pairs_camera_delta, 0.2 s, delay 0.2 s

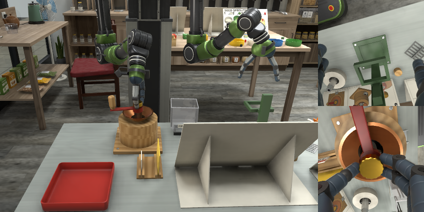R -82 -14 1052, -1 90 44, 11 -44 89, 27, tips 0 -24 145, 12 21 147, -12 21 147. L 417 -126 1136, -1 90 43, 95 14 -27, 126, tips 0 75 145, 12 -74 147, -12 -74 147. Base. Camera 1356, 1 -90 -43

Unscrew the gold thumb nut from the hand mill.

R: position x=+0 y=+0 z=+0 grip=+14 thumb thumb_x=+0 thumb_y=-7 thumb_z=+0 index index_x=+0 index_y=+8 index_z=+0 middle middle_x=+0 middle_y=+8 middle_z=+0 | L: position x=+0 y=+0 z=+0 | base forward=+0 left=+0 turn_left=+0.0
